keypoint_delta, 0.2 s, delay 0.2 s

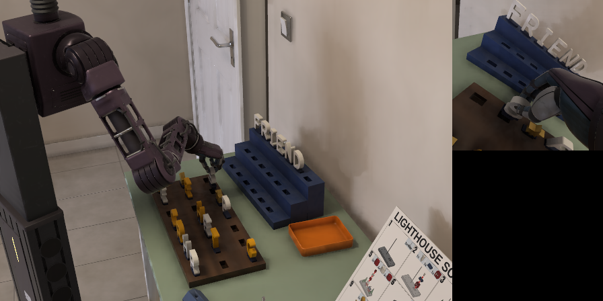R -84 958 1617, 2 99 11, 95 -5 32, 8, tips 13 27 104, 20 48 105, 6 48 105, -8 34 51, -18 33 45. Base. Camera 1063, -2 48 87, 100 4 0

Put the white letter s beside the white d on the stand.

R506445500508499504492499499t503523491i498490496m498489494r500501498l500502497 B500500500
